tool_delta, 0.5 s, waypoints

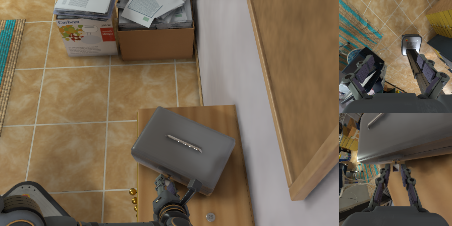R -18 960 364, -12 64 76, 73 57 -38, 28. L -652 567 887, 0 100 0, 74 0 -67, 106. Camera 998, -1 85 52, 100 1 0

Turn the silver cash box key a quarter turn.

R500500500500500500472 L500500500
